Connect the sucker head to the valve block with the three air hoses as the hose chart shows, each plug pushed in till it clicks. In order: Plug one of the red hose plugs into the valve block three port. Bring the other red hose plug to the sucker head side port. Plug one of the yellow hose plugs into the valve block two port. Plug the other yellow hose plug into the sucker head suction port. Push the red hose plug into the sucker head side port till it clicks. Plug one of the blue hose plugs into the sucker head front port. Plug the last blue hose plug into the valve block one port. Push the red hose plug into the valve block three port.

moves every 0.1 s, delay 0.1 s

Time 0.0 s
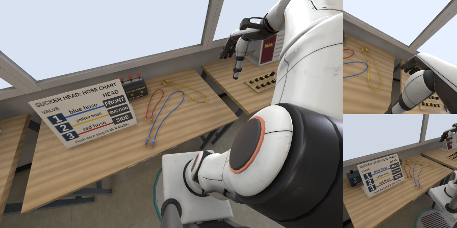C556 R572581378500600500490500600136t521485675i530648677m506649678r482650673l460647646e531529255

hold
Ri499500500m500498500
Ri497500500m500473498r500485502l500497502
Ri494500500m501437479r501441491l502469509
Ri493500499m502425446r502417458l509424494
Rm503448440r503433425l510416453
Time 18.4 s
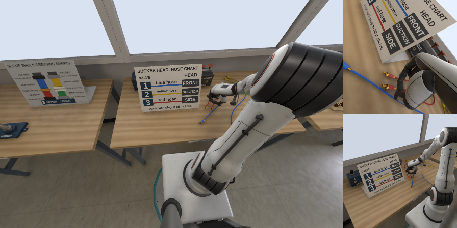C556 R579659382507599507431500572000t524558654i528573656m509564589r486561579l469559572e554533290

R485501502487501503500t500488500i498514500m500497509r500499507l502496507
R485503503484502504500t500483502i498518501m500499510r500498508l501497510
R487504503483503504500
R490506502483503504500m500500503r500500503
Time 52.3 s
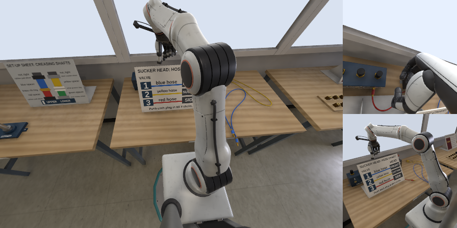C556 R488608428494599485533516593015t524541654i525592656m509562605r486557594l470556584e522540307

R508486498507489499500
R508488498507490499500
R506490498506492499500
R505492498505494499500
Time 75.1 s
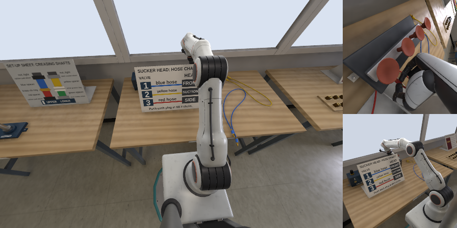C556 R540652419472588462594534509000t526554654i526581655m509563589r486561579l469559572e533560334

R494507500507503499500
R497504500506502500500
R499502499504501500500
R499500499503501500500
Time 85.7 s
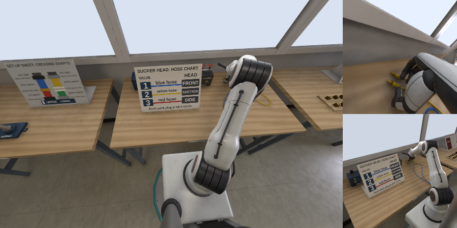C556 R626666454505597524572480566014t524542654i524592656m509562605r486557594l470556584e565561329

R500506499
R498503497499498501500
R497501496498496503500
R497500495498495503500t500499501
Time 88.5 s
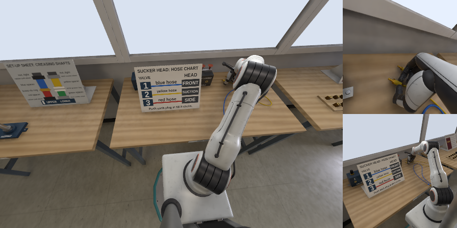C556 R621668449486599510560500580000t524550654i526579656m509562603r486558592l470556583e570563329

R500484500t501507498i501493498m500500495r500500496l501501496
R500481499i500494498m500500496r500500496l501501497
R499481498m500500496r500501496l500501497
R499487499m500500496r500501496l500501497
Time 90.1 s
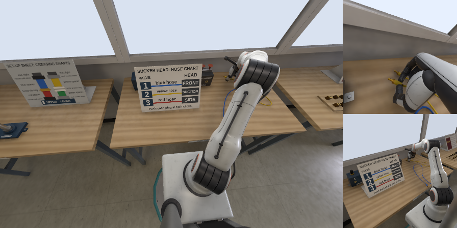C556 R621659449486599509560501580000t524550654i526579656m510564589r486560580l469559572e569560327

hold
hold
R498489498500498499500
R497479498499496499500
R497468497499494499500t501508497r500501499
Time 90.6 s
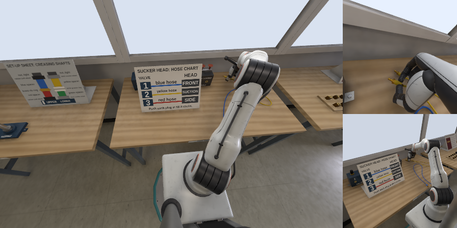C556 R621658448487599509559501581000t524550654i526579656m510564589r486560580l469559572e568560326

R496463497498492498500t501507497i501494497
R494455496498490498500t501508497i501493497
R491451497498489498500t502509496i502491496
R489450497498488498500t502511495i502489494
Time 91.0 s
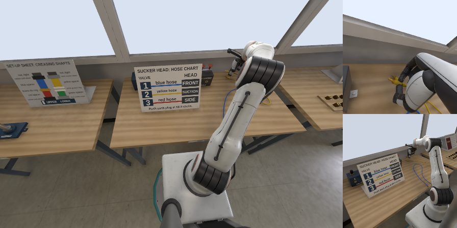C556 R619643448489599506550501587000t524550654i526579656m510564589r486561579l469559572e567556323

R487451498498488497500t502513494i502488493
R485451498498488497500t502514493i503487492
R482453499498487498500t502516493i503485492
R480453500499487498500
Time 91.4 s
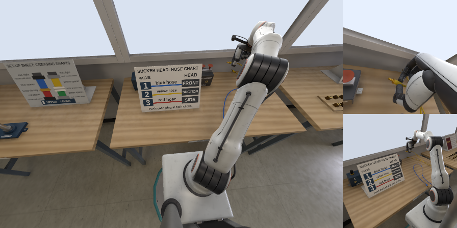C556 R615622447493600502534501594000t525551654i526579656m510564589r486561579l469559572e565553321

R478454500499487497500t502517493i502484492
R479459500500488497500
R481465500500490498500
R484473499500492498500
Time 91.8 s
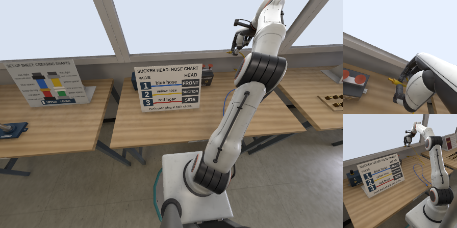C556 R606603447498600500516500599000t524551654i526578657m510564589r486561579l469559572e563552321

R488481499500494499500
R493489499t503515493i503486492
R498497499500499500500t502512494i502488493
Ri502489494
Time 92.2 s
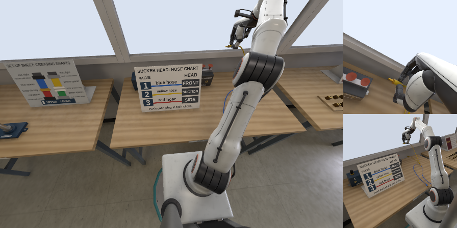C556 R601594447500600500507500600000t524551654i526578657m510564589r486561579l469559572e562552322

Rt502507496i502493496m500501499r499501499l500501499
hold
hold
Rt501508497i501493496m500500501l501499501
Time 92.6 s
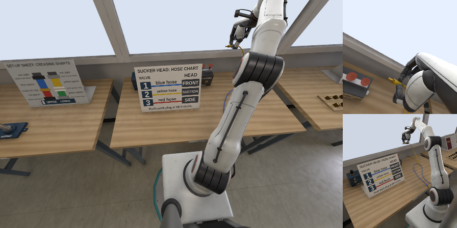C556 R601594447500600500507500600000t525551654i527579657m510565588r486561579l469560571e562552321

hold
hold
hold
B499504500
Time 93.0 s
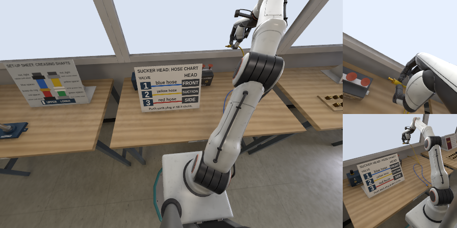C556 R601594447500600500507500600000t525551654i527579657m509565589r485562579l469559572e562552321

B498512500
B496523500
B494533500
B493542500
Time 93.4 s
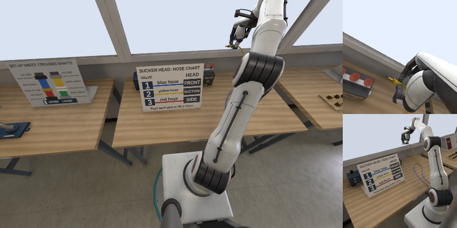C556 R601595447500600500507500600000t525551654i527579657m509565589r485562579l469559572e561552321

B492550499
B490556499
B489561500
B489565500
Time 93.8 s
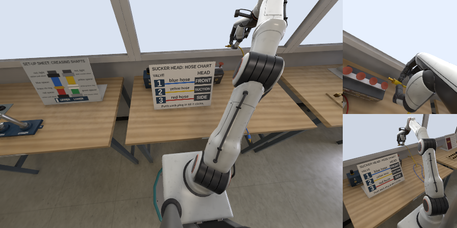C556 R601595447500600500507500600000t525551654i527579657m509565589r485562579l469559572e562552321

B489567499
B489565499
B489564500
B489562500
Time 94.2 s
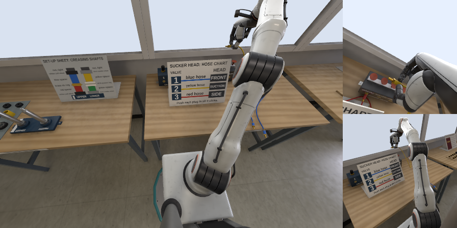C556 R601594447500600500507500600000t525551654i527579657m509565589r485562579l469559572e562552321

B490557500
B491549500
B493542500
B495533499
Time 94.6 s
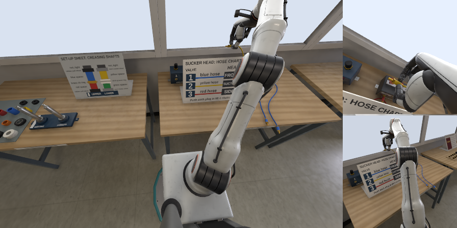C556 R602594447501600500507500600000t525551654i527579657m509565589r485562579l469559572e563552321

B496523499
B497513500
hold
hold
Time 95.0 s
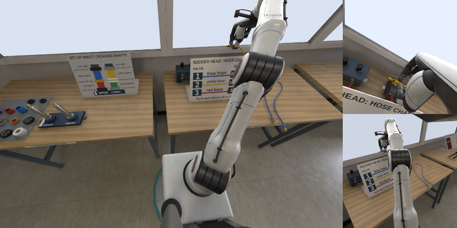C556 R602594447501600500507500600000t525551654i527579657m509565589r485562579l469559572e563552322

hold
hold
hold
hold
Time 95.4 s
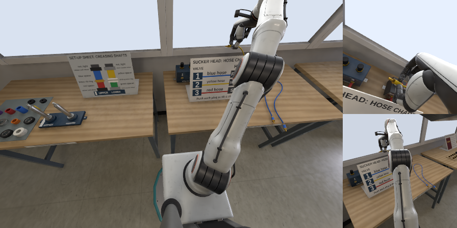C556 R601595447500600500507500600000t525551654i527579657m509565589r485562579l469559572e562552321

hold
hold
hold
hold
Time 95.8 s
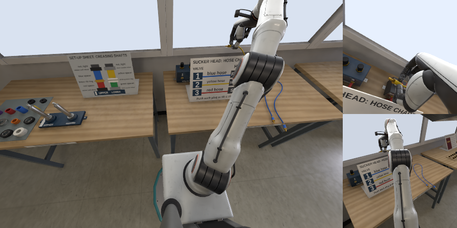C556 R601594447500600500507500600000t525551654i527579657m509565589r485562579l469559572e562552321

hold
hold
hold
hold
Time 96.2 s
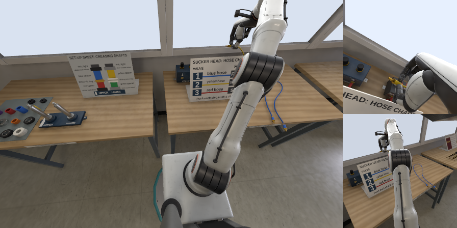C556 R601594447500600500507500600000t525551654i527579657m509565589r485562579l469559572e562552321

hold
hold
hold
hold
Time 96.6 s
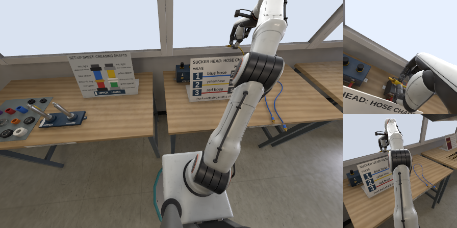C556 R601594447500600500507500600000t525551654i527579657m509565589r485562579l469559572e562552321

hold
hold
hold
hold
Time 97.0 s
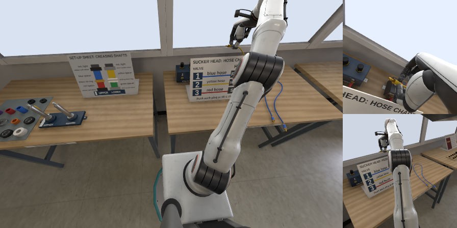C556 R601594447500600500507500600000t525551654i527579657m509565589r485562579l469559572e562552321

hold
hold
hold
hold
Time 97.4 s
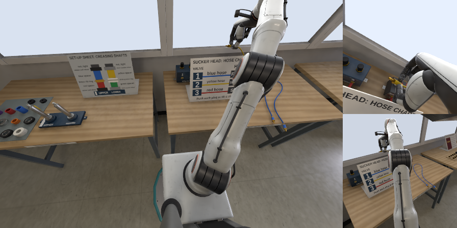C556 R601594447500600500507500600000t525551654i527579657m509565589r485562579l469559572e562552321

hold
hold
hold
hold
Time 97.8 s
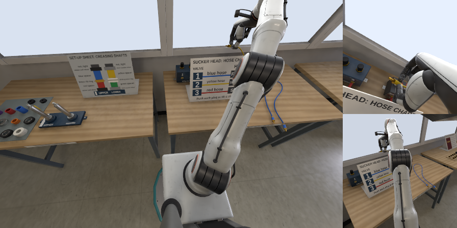C556 R601594447500600500507500600000t525551654i527579657m509565589r485562579l469559572e562552321

hold
hold
hold
hold
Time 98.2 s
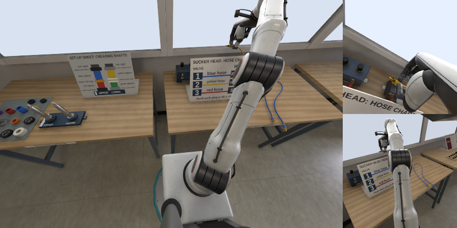C556 R601594447500600500507500600000t525551654i527579657m509565589r485562579l469559572e562552321

hold
hold
hold
hold
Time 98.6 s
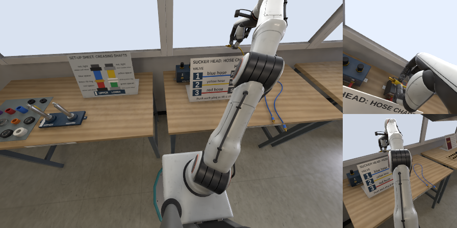C556 R601594447500600500507500600000t525551654i527579657m509565589r485562579l469559572e562552321

hold
hold
hold
hold
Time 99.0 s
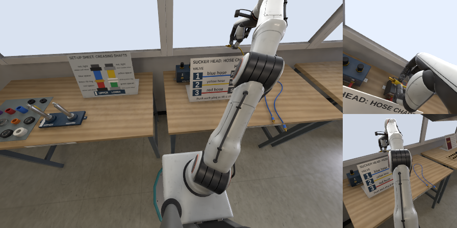C556 R601594447500600500507500600000t525551654i527579657m509565589r485562579l469559572e562552321

hold
hold
hold
Rt503508497
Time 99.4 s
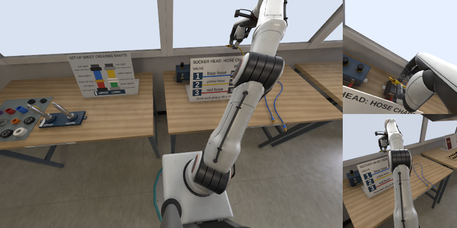C556 R601594447500600500507500600000t525551654i527579657m509565589r485562579l469559572e562552321

hold
hold
hold
hold
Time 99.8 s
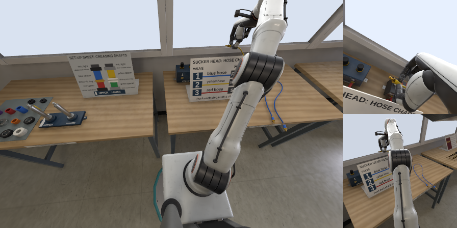C556 R601594447500600500507500600000t526551655i527579657m509565589r485562579l469559572e562552321

hold
hold
hold
hold
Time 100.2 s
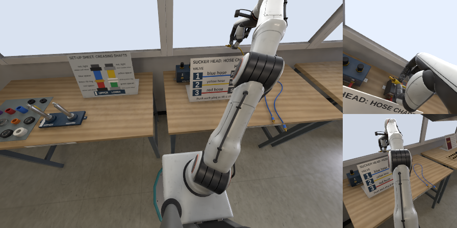C556 R601594447500600500507500600000t526551655i527579657m509565589r485562579l469559572e562552321

hold
hold
hold
hold
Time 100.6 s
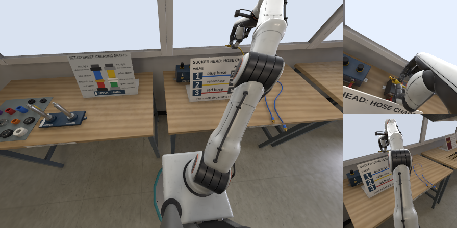C556 R601594447500600500507500600000t526551655i527579657m509565589r485562579l469559572e562552321

hold
hold
hold
hold
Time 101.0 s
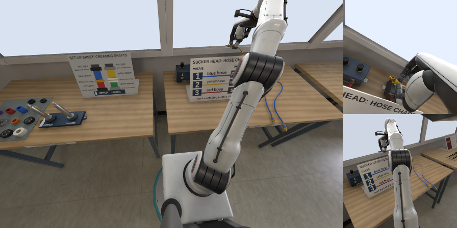C556 R601594447500600500507500600000t526551655i527579657m509565589r485562579l469559572e562552321

hold
hold
Rt501508496
hold
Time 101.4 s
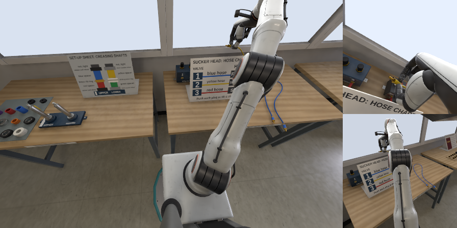C556 R601594447500600500507500600000t526551655i527579657m509565589r485562579l469559572e562552321

hold
hold
hold
hold
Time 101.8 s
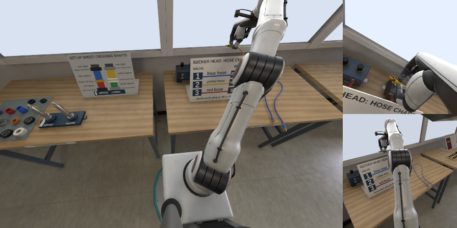C556 R601594447500600500507500600000t526551654i527579657m509565589r485562579l469559572e562552321

hold
hold
hold
hold
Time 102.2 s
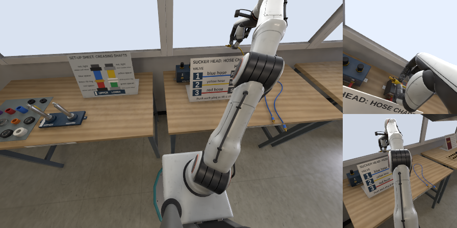C556 R601594447500600500507500600000t526551654i527579657m509565589r485562579l469559572e562552321

hold
hold
hold
hold
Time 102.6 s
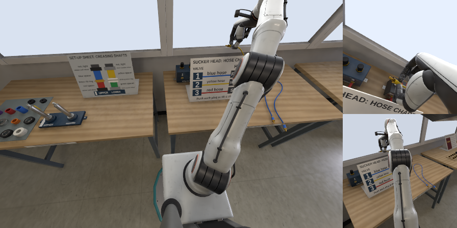C556 R601594447500600500507500600000t526551654i527579657m509565589r485562579l469559572e562552321

hold
hold
hold
hold
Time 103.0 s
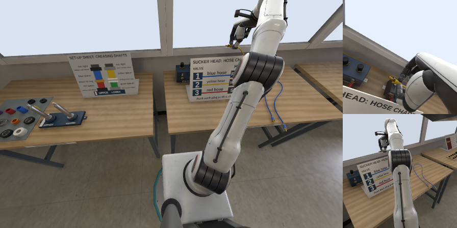C556 R601594447500600500507500600000t526551654i527579657m509565589r485562579l469559572e562552321

R489499498
R478499498499500500500
R466499498499500499500t501508496i501492496
R459499497499501499500t501510495i501490495
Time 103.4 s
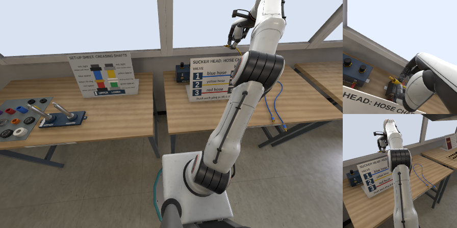C556 R597595447500600499507501600000t526551654i527579657m509565589r485562579l469559572e560550320

R451500495498501499500t501508496i501492496
R448500494498501499500t501510495i502491495
R446501495499501499500t501512494i502489494
R446501494500501499500t502513493i503487493
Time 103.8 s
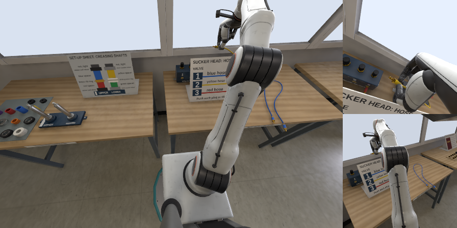C556 R578595446501600497508503600000t525551654i526579657m509565589r485562579l469559572e551544315

R446501493500502499500t503515493i503486492
R448501493500503499500t503516492i503484491
R452502493500503498500
R453503493500503499500
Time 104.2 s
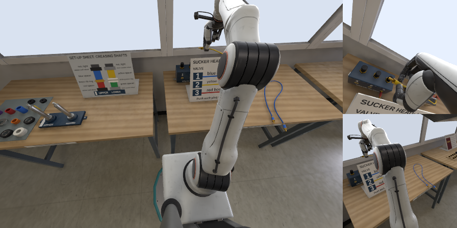C556 R555596444503600498512502599000t525552654i528579657m509565589r485562579l469559572e542539309

R455504493501503499500
R458506492501504499500
R460509492501504498500
R460512492501505498500
